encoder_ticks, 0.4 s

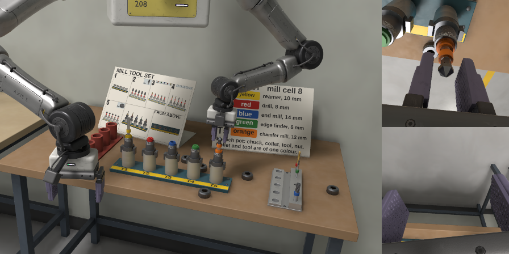R joints 56 46 -89 92 64 -67 66, 481 -270 240, 1 0 -100, -25 -97 0, 94. L joints 4 54 -81 130 11 -77 52, 111 212 188, 0 0 -100, 50 86 0, 28. Torso joints 701. Base. Camera 1295 -259 736, -89 27 -38, 27 96 6
2681,2573,1030,3095,2774,1285,2797,94,2091,2660,1128,3524,2178,1174,2637,28,701,0,0,2048

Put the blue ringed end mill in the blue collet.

2681,2573,1030,3095,2774,1285,2797,94,2130,2761,1168,3611,2263,1176,2609,40,702,0,0,2048
